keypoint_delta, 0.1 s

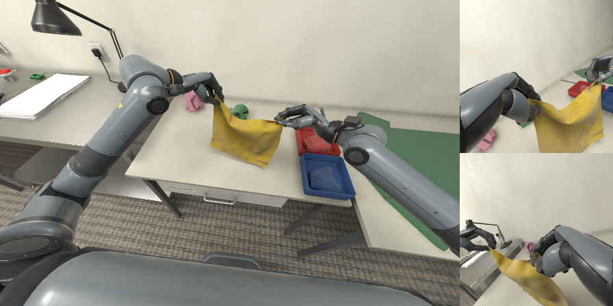R 160 331 384, -91 39 11, 6 -15 99, 0, tips 19 48 120, 24 58 124, 6 51 121, -14 43 56. L -40 292 434, 49 87 10, -46 35 -82, 0, tips 16 -47 120, 24 -56 125, 6 -57 124, -13 -51 121. Base. Head 6 52. Camera 1416, 0 79 62, 100 0 0

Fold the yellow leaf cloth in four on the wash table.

R501484488516529514517527514t503525485i499484492m500489494r500500500 L497511490506498504503498506t506475485i498520491m500510495r500500500 E499500
